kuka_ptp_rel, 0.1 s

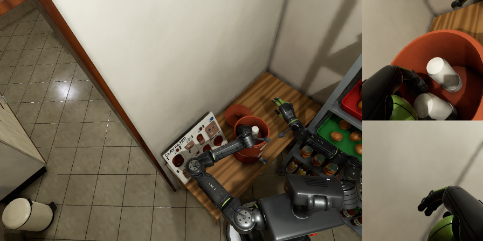R joints 32 43 -40 108 -21 -35 70, 621 -194 318, 81 13 -58, 57 9 82, 55, tips 15 12 125, 24 82 126, 6 82 125, -10 40 66, -21 39 60. L joints 84 30 -84 111 53 -77 65, 487 29 280, 0 0 -100, -95 31 0, 55, tips 15 -11 124, 24 -82 125, 6 -82 125, -10 -40 66, -21 -39 60. Torso joints 468. Base. Camera -49 363 1645, 48 1 -88, -21 -97 -13

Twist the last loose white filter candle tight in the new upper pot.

R: GRIP(55.3)
L: PTP_REL {A1 -0.32, A2 -3.28, A3 0.29, A4 -1.54, A5 -1.08, A6 -7.22, A7 9.15}
L: GRIP(48.4)
L: SET_thumb({thumb_x 0.1, thumb_y -5.9, thumb_z 0.0})
L: SET_index({index_x 0.0, index_y 5.8, index_z 0.0})
L: SET_middle({middle_x 0.0, middle_y 5.9, middle_z 0.0})
